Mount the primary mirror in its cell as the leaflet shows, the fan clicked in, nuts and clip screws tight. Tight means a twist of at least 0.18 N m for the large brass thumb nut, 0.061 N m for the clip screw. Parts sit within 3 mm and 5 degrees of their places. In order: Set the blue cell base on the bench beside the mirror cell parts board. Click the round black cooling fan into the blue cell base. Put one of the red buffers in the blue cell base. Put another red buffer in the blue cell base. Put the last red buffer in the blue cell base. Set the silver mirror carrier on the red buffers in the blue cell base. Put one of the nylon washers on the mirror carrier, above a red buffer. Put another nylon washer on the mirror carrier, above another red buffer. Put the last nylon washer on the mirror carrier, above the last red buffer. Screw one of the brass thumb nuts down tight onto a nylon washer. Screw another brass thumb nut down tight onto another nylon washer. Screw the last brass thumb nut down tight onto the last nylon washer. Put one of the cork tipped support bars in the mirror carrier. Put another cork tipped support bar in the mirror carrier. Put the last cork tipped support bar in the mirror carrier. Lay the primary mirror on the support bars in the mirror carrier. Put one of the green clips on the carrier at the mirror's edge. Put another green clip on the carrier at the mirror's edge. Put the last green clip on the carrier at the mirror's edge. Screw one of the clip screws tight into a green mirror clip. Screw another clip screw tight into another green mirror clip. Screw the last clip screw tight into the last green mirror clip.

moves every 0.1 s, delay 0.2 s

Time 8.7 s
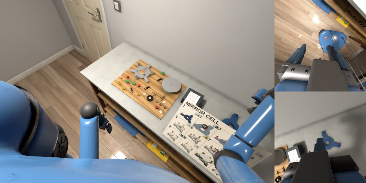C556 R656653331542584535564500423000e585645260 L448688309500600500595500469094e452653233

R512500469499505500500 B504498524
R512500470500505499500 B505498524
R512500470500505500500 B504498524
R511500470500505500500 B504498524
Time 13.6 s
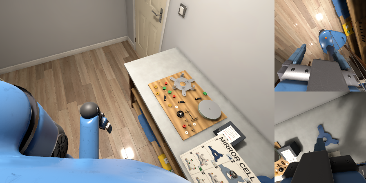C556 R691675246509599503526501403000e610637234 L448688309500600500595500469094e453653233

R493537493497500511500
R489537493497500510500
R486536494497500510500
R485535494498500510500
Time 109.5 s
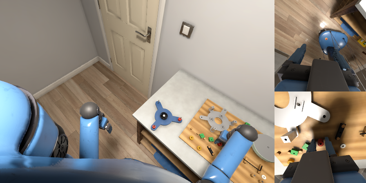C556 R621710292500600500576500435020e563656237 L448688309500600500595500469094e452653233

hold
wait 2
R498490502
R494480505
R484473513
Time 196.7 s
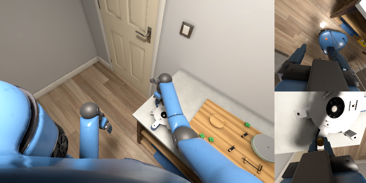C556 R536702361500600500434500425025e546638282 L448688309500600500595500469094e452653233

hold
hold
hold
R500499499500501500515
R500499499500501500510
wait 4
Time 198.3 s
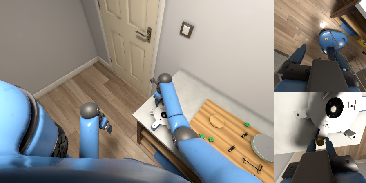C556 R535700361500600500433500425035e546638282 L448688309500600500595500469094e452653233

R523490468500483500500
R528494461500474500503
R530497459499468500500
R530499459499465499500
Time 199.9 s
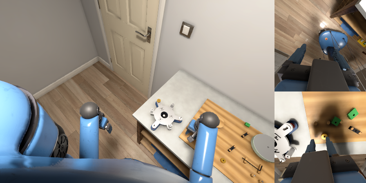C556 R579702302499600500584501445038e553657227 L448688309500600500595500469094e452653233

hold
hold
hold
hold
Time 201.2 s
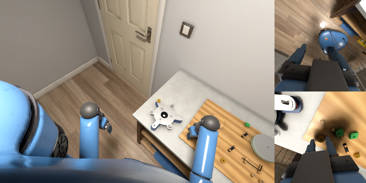C556 R580705301500600500599500510038e553657227 L448688309500600500595500469094e452653233

R501503500500471500500
R501503500500473500500
R501505500500483500500
R501508500
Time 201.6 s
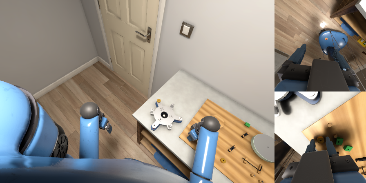C556 R581707301500600500586500551038e553657227 L448688309500600500595500469094e452653233

R500508500
R500506500500500500462
hold
hold
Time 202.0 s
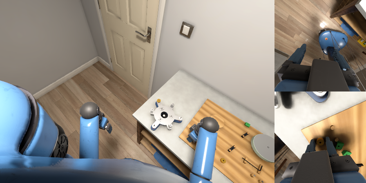C556 R581710301500600500583500556038e553657226 L448688309500600500595500469094e452653233

R500500500
hold
hold
hold
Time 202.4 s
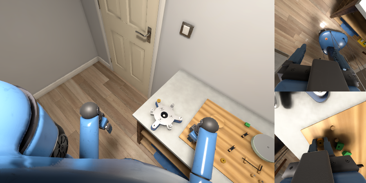C556 R581710301500600500583500556025e553657226 L448688309500600500595500469094e452653233

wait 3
R500501500
hold
hold
R499493501
R498484504500497500500
R494477515500484500500
R489474525500471500500
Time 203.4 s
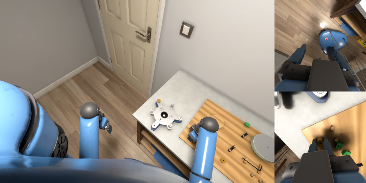C556 R581708302500600500583500556025e553657227 L448688309500600500595500469094e452653233

R485477534500462500500
R483483540500458500500
R482488542500456500500
R483492539500457500500
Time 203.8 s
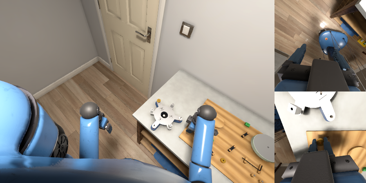C556 R575698314500600500548500588025e556657236 L448688309500600500595500469094e452653233

R487495530500464500500
R491498519501473500500
R495499509501485500500
hold
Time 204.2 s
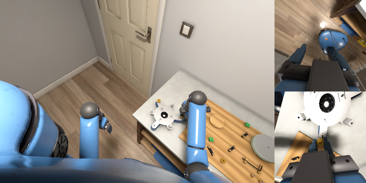C556 R568695329500600500486500599025e557654252 L448688309500600500595500469094e452653233

hold
hold
hold
hold
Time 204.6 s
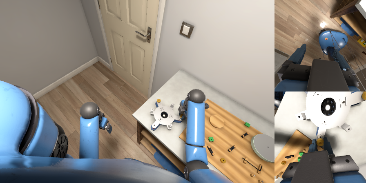C556 R568695330500600500482500598025e557653253 L448688309500600500595500469094e452653233

R500500500
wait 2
R500504500
R500509500
R500509500
R500506500
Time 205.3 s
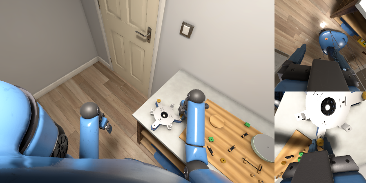C556 R568696330500600500483500598025e557653253 L448688309500600500595500469094e452653233

R500503500
hold
hold
hold
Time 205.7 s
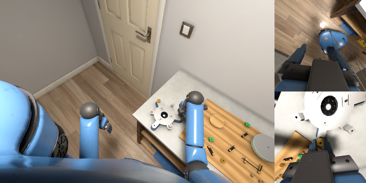C556 R568699330500600500483500598025e557654252 L448688309500600500595500469094e452653233

hold
R500502500
R500504500
R500505500
R500505500
hold
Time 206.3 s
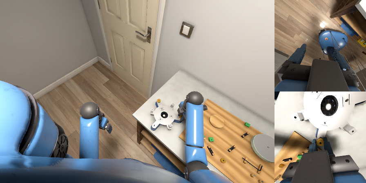C556 R568700330500600500483500598025e557654252 L448688309500600500595500469094e452653233

R501502500
hold
hold
R500502500500524500500
R500502500500549500500
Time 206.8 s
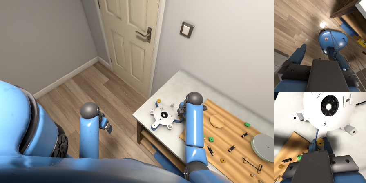C556 R568701331500600500483500598025e557654252 L448688309500600500595500469094e453653233

R501502500500557500500
R501502500500558500500
R501502500500558500500
R501501500500557500500
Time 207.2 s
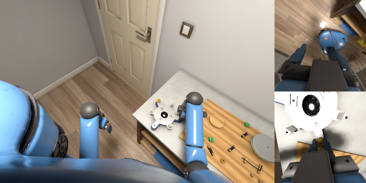C556 R568701331500600500539500592025e557654252 L448688309500600500595500469094e452653233

R501501500500558500500
R501501500500558500500
R501501500501558500500
R501501500501558500500
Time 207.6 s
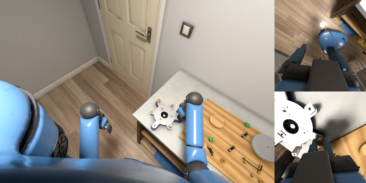C556 R568701330500600500598500518025e557654252 L448688309500600500595500469094e453653233

R501501500500558500500
R501501500500558500500
R501501500500557500500
R501501500500557500500
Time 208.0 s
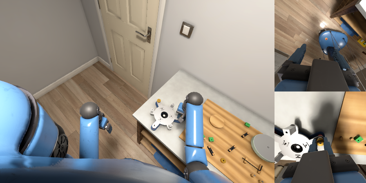C556 R568701330500600500583500445025e557654252 L448688309500600500595500469094e453653233

R501501500500558500500
R501501500500558500500
R501501500500558500500
R501500500500558500500
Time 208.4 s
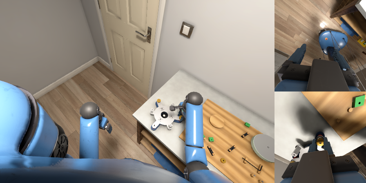C556 R568701330500600500512500401025e557654252 L448688309500600500595500469094e453653233

R501500500500558500500
R501500500500558500500
R501500500500557500500
R501500500500553500515
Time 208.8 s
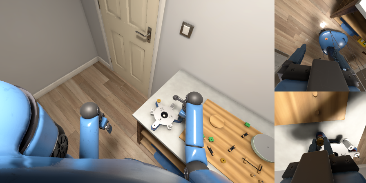C556 R568701330500600499431500428025e557654252 L448688309500600500595500469094e453653233

R501500500500533500507
hold
R501500500500502500500
hold
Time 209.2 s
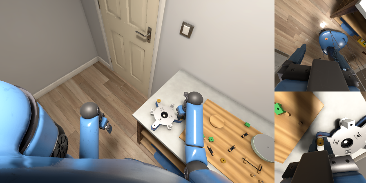C556 R568701330500600499400500491025e557654253 L448688309500600500595500469094e453653233

hold
hold
hold
R499500499500475500500
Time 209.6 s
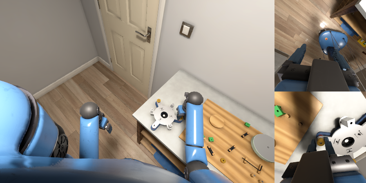C556 R568701330500600499400500493032e557654252 L448688309500600500595500469094e452653233

R500500499500450500500
R500500500500443500500
R500500500500443500500
R500500500500442500500
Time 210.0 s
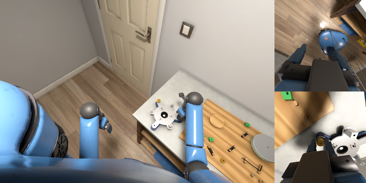C556 R568701330500600499415500448032e557654252 L448688309500600500595500469094e452653233

R500500500500442500500
R500499500500442500500
R500499500500442500500
R500500500500442500500
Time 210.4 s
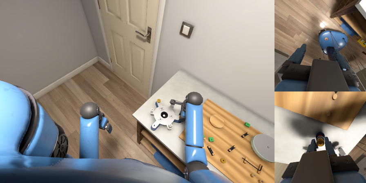C556 R568701330500600500497500400032e557654252 L448688309500600500595500469094e452653233

R500500500500442500500
R500500500500442500500
R500500500500443500500
R500500500500442500500
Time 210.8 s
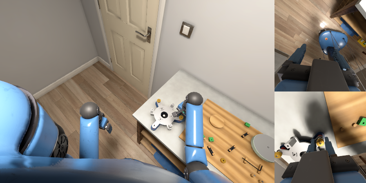C556 R568701330500600500576500435032e557654252 L448688309500600500595500469094e452653233

R500499500500442500500
R500499500500442500500
R500500500500443500500
R500500500500443500500
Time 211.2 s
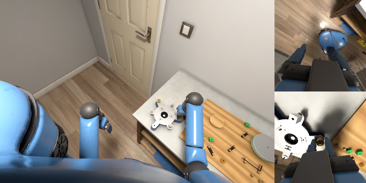C556 R568701330500600500600500507032e557654252 L448688309500600500595500469094e452653233

R500500500500442499500
R500500500500442499500
R500500500500442500500
R500499500500442500500
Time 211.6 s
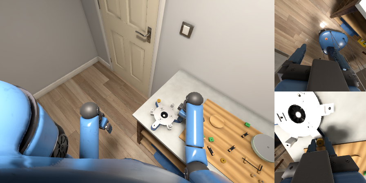C556 R568701330500600500549500587032e557654252 L448688309500600500595500469094e452653233

R500500499500442500500
R500500499500442500500
R500500500500443500500
R500499500500443500500
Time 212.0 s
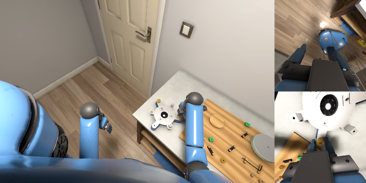C556 R568701330500600500463500593032e557654252 L448688309500600500595500469094e452653233

R500500500500446500468
R500500500500467500500
R500500500500489500500
hold
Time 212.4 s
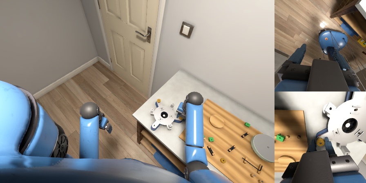C556 R568701330500600499411500545032e557654252 L448688309500600500595500469094e452653233

hold
hold
R500499499500504500500
R500499499500524500500
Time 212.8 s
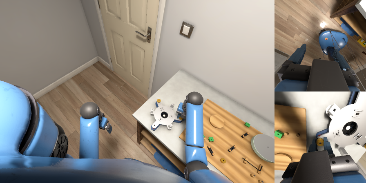C556 R568701330500600500410500544025e557654252 L448688309500600500595500469094e452653233

R500499499500546500500
R500499499500556500500
R500499500500558500500
R500499500500558500500
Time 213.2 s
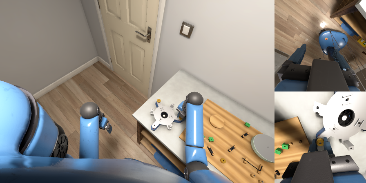C556 R568701330499600500449500586025e557654252 L448688309500600500595500469094e452653233

R500499500500558500500
R500499500500558500500
R500499500500558500500
R500499500500557500500
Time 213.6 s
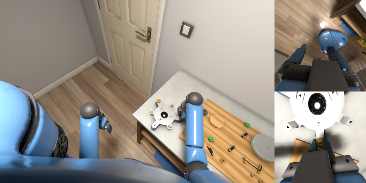C556 R568701330500600500525500597025e557654252 L448688309500600500595500469094e452653233

R500499500500558500500
R500499500500558500500
R500499500500558500500
R501499501500558500500
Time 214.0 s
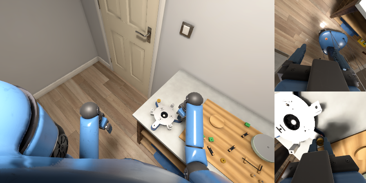C556 R568701330500600500595500532025e557654252 L448688309500600500595500469094e452653233

R501499501500558500500
R501499501500558500500
R501499501500558500500
R501499501500558500500
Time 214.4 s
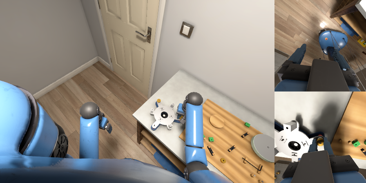C556 R568701330500600500585500447025e557654252 L448688309500600500595500469094e453653233

R501499500500558500500
R501499500501558500500
R501499500501557500500
R501499500500558500500
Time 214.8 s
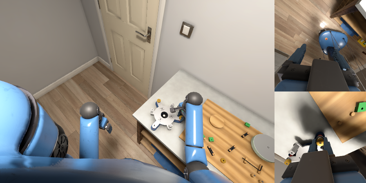C556 R568701330500600500513500401025e557654252 L448688309500600500595500469094e452653233

R501499500500558500500
R501499500501558500500
R501499500500558500500
R501499500500558500500
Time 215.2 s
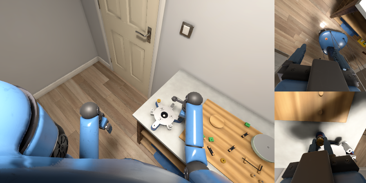C556 R568701330500600500440500420025e557654252 L448688309500600500595500469094e452653233

R501499499500554500514
R501499499500534500507
hold
hold
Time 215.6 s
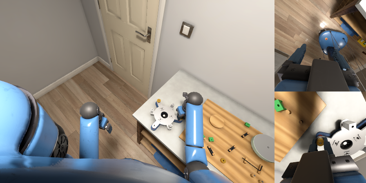C556 R568701330500600500400500492025e557654252 L448688309500600500595500469094e452653233

hold
hold
hold
R500500500500476500500
R500500500500451500500
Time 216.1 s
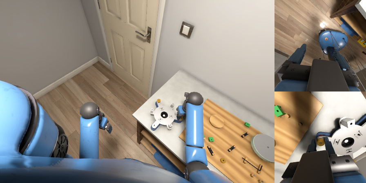C556 R568701330500600500400500493032e557654252 L448688309500600500595500469094e452653233

R500499500500443500500
R500499500500442500500
R500500500500442500500
R500500500500442500500
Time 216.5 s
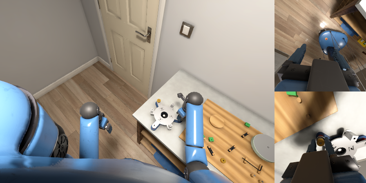C556 R568701330500600500428500431032e557654252 L448688309500600500595500469094e452653233

R500500500500442500500
R500500500500443500500
R500500500500442500500
R500499500500442500500
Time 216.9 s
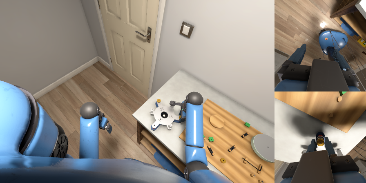C556 R568701330500600500497500400032e557654252 L448688309500600500595500469094e452653233

R500499500500442500500
R500500500500442500500
R500500500500443500500
R500500499500442500500
